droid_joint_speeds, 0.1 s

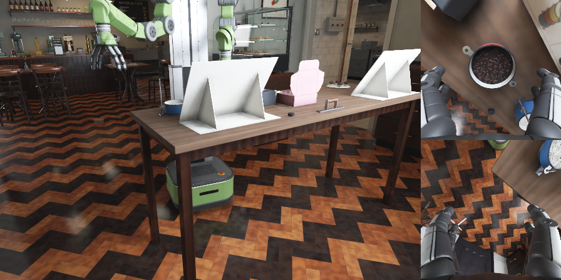R joints 46 3 63 50 115 154 22, 408 -535 1053, 0 0 -100, 67 74 0, 126, tips 18 -74 147, 18 74 147, -18 74 147, -18 -74 147. L joints -25 -15 52 68 132 132 -55, 435 31 927, 0 0 -100, 85 -53 0, 126, tips 18 86 139, 18 -86 139, -18 -86 139, -18 86 139. Torso joints 826. Base. Camera 1781 -541 1160, -88 32 -34, 34 94 -2

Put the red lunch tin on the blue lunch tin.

[0.01, -0.01, 0.01, 0.00, 0.00, 0.00, -0.01, 0.00, 0.000, 0.000, 0.000, 0.000, 0.000, 0.000, 0.000, 0.000, 0.000, 0.000, 0.000, 0.000, 0.01, 0.02, -0.07, -0.01, 0.07, -0.11, 0.06, 0.00, 0.000, 0.000, 0.000, 0.000, 0.000, 0.000, 0.000, 0.000, 0.000, 0.000, 0.000, 0.000, 0.000, 0.000, 0.000, 0.00]
